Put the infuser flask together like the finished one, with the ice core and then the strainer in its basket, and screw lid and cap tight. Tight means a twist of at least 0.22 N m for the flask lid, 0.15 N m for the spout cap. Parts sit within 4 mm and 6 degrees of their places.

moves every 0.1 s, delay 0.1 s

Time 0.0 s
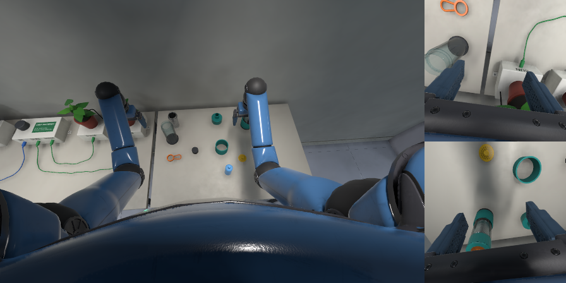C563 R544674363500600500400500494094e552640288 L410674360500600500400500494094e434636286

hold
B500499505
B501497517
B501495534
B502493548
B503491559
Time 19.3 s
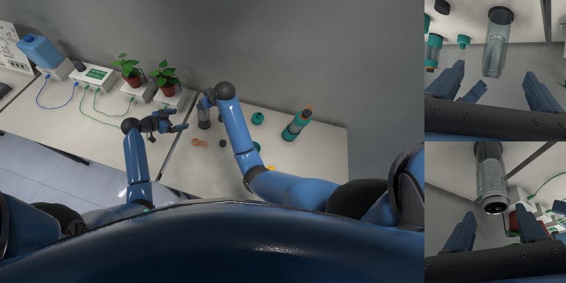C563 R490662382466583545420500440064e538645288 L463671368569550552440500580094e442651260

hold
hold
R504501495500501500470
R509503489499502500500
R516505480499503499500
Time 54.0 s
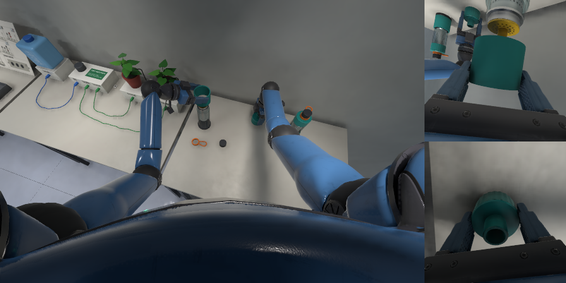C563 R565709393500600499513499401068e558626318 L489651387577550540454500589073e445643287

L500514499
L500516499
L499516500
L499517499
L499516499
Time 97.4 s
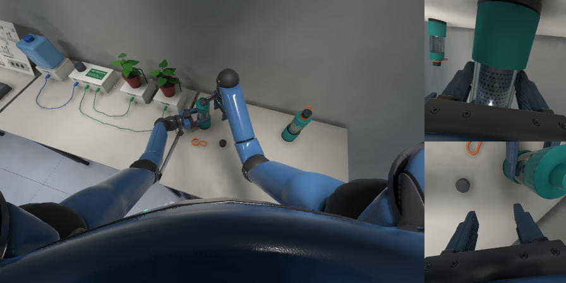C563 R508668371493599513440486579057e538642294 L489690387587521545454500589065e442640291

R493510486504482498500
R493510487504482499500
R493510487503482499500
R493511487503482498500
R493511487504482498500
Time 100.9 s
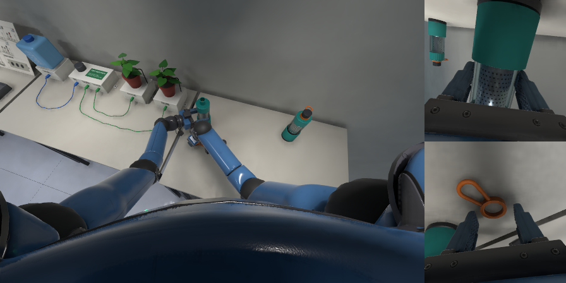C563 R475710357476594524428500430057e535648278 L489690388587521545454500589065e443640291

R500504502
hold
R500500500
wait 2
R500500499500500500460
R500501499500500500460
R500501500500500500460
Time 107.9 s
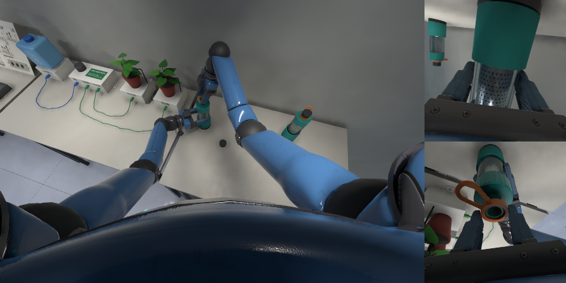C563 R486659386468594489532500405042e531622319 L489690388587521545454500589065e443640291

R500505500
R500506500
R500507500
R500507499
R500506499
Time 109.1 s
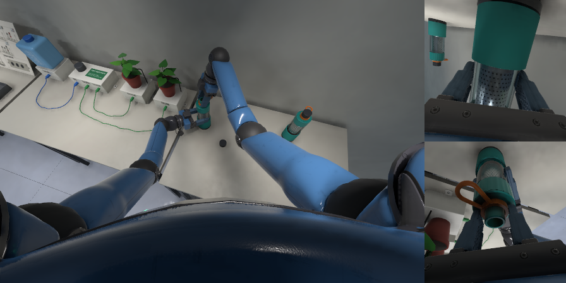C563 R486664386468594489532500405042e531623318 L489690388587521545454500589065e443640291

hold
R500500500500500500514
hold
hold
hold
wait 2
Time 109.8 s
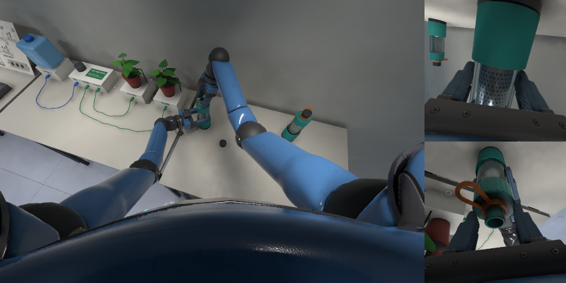C563 R486664386468594489532500405056e531623318 L489690388587521545454500589065e443640291

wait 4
R501498500
R502494501
R504489501
R506483502
R507483502
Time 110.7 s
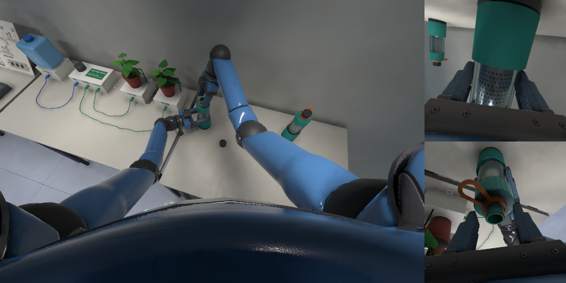C563 R488659387468594489532500405056e531622319 L489690387587521545454500589065e443640291

R506486502
R503492501
R501497500
hold
hold
R505501499501498500500
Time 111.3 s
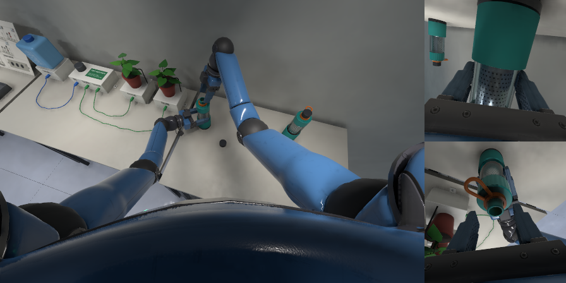C563 R489655387468594489532500405056e532621320 L489690387587521545454500589065e443640291

R513503498502496499500
R524506496504494498500
R532508494506492498500
R537509493507490498500
R539509492507489497500
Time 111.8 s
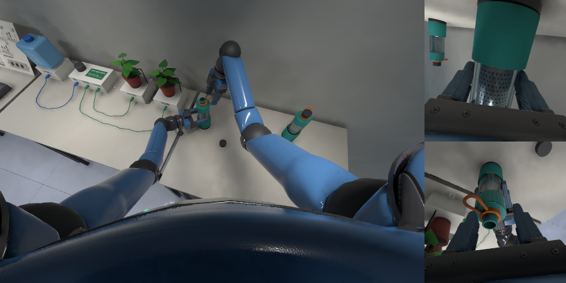C563 R501658385471595493542506409056e538628314 L489690387587521545454500589065e443640291

R538510492507490497500
R532512492507489497500
R521516487505487496500
R509520483503485495500
R501523481502484495500
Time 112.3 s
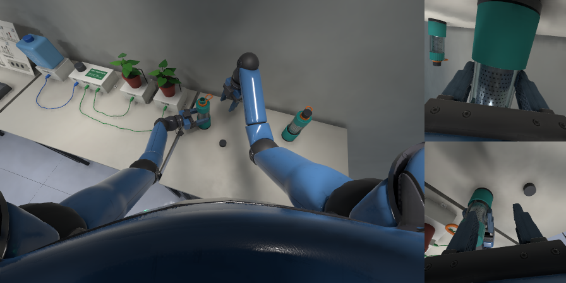C563 R517666380478597499562513422056e543636305 L489690387587521545454500589065e442640291

R497524480502484495500
R497525479502484494500
R497526479502483494500
R498526479502483495500
R498525479502484495500
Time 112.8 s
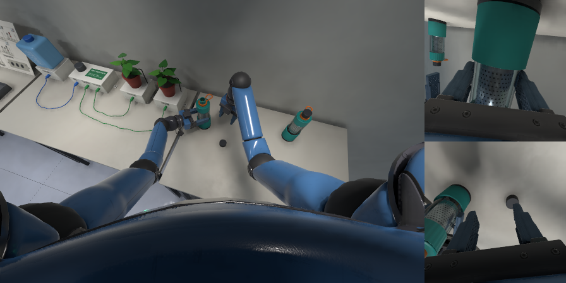C563 R516679369488599497584508446056e542643294 L489690388587521545454500589065e443640291

R498525479502484495500
R497525480502484495500
R498526481502484495500
R497527483502484495500
R497530487501488497500
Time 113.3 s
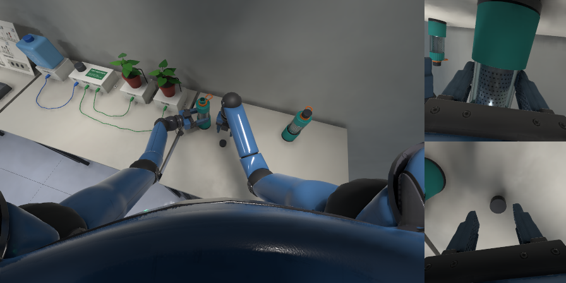C563 R515694358499600499597501475056e542647283 L489690388587521545454500589065e443640291

R497531491501492499500
R498525494500495500500
R499516496
R499507499500499500500
hold
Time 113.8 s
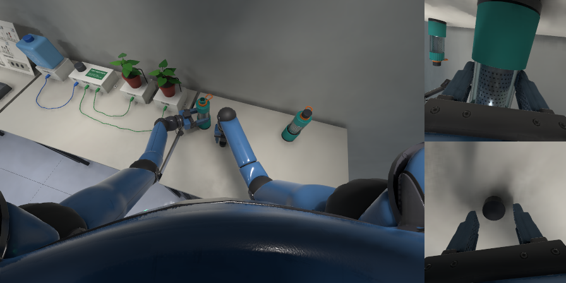C563 R514707354501600499599499486056e543648280 L489690387587521545454500589065e443640291

hold
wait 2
R500500500
R500502500
R500505501
R500507501
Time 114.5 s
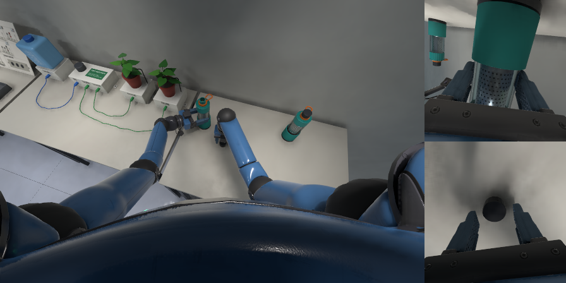C563 R514707354501600500599499487056e543648280 L489690387587521545454500589065e443640291

R500508501
R500508501
R500506501
R500503501
R500501501
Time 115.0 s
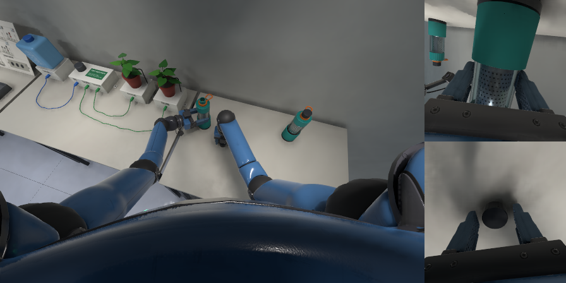C563 R514711355501600499599499487056e543648281 L489690387587521545454500589065e443640291

hold
hold
R500500499500500500460
R500500499500500500460
R499500500500500500460
R499499500500500500460
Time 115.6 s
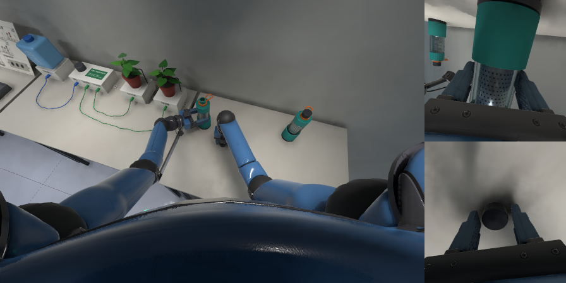C563 R514711355501600500599499487038e542648281 L489690388587521545454500589065e443640291

R500499500500500500462
hold
hold
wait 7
R501495501
R501489504
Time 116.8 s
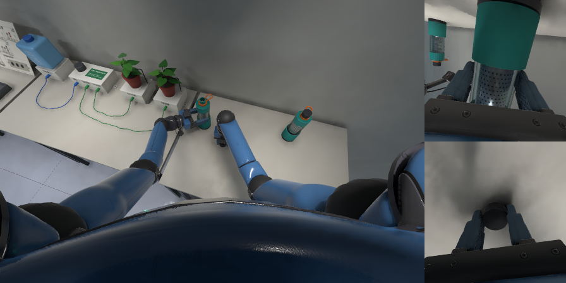C563 R514711355501600500599499487038e543648281 L489690388587521545454500589065e443640291

R502479507
R503471509
R503466512
R503465514501500500500
R504467517502499501500
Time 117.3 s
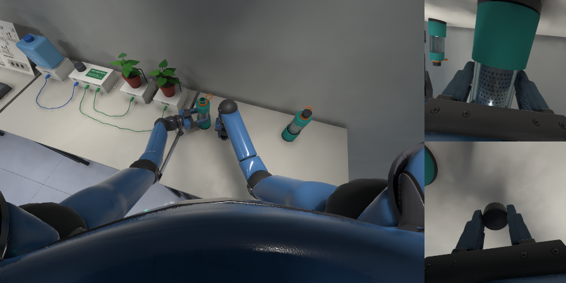C563 R515695361500600501599500487038e542646285 L489690388587521545454500589065e443640291

R504469520503498501500
R504469522504498501500
R504469522504498500500
R504469522504498500500
R504469521504498501500
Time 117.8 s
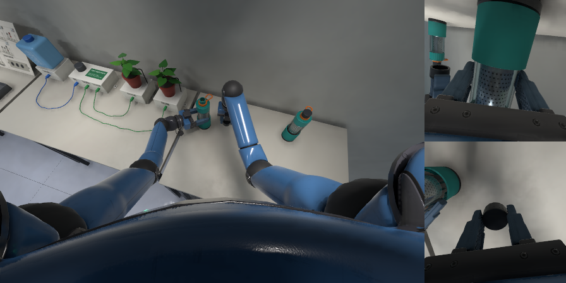C563 R517678372499600507600502490038e540642294 L489690387587521545454500589065e443640291

R504469521505498501500
R504469521505498501500
R503469521504498501500
R500471519503497500500
R491477515501496500500
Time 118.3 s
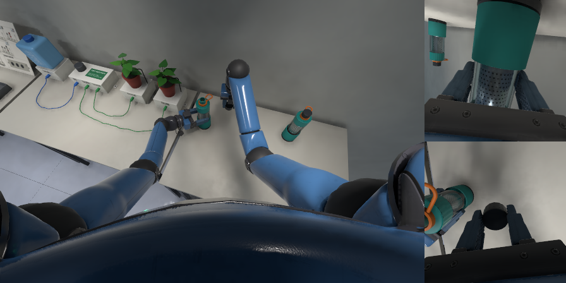C563 R519661384497599515600504495038e539636304 L489690388587521545454500589065e443640291

R480485511499495499500
R470491507497494499500
R465493505496493499500
R464494504495492498500
R464495503495492498500
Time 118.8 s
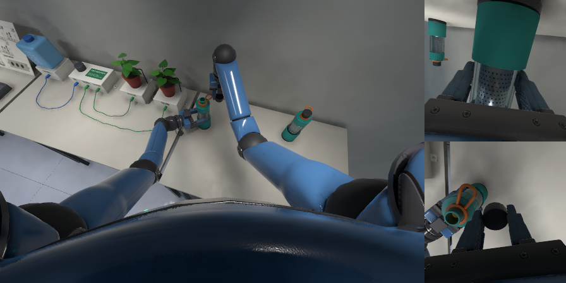C563 R503656388498600508600502507038e531627313 L489690387587521545454500589065e443640291

R465497500495493499500
R468499497495494499500
R476501497496495498500
R485501498498497499500
R494500499499499500500
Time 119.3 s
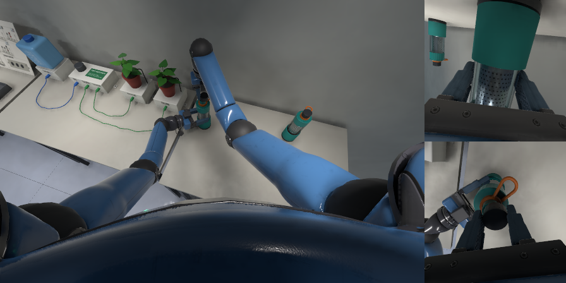C563 R488656387501600501598499517038e522619317 L489690388587521545454500589065e443640291

R499500499
hold
hold
R499501500
R498502500
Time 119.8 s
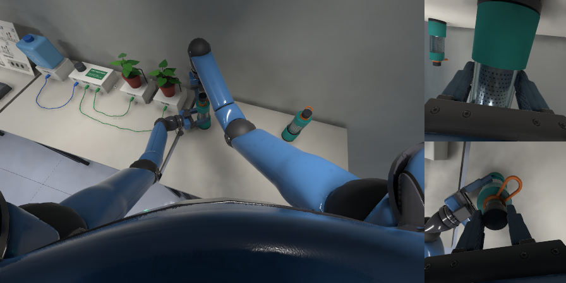C563 R487656387500600500598500517038e521619317 L489690387587521545454500589065e443640291

R499502500
R500501501
R500501501
hold
hold
hold
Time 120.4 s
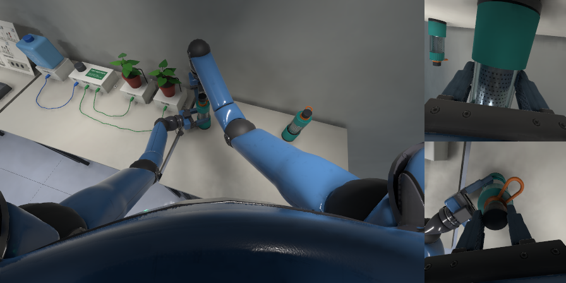C563 R487657387500600500598500517038e521619318 L489690387587521545454500589065e443640291

R500501499
R500502499
R500503500
R500503500
R500502500
hold
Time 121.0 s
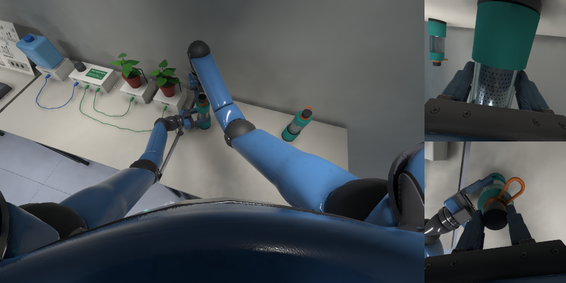C563 R487658387500600500598500517038e521619317 L489690387587521545454500589065e443640291

hold
hold
R500500499
R500502499
R500503500
R501503500
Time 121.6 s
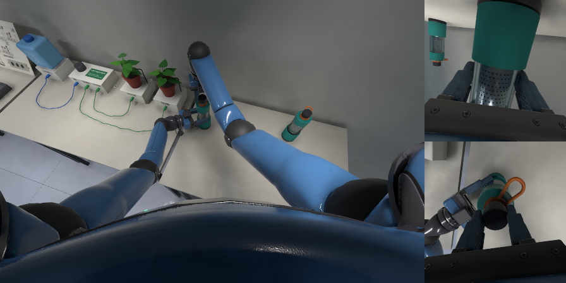C563 R487659387500600500598500517038e522619317 L489690388587521545454500589065e443640291

hold
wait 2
R500500500
R500501500
R500502500
R500502500
